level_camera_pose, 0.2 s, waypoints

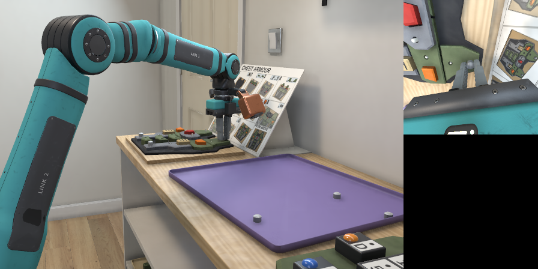R 71 286 1331, 1 100 0, 81 0 59, 15. Base. Camera 333, 0 21 98, 100 0 0
R518571583501600500581500559015 B500500500

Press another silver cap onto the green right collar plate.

R517571583500600500580500560007 B500501500
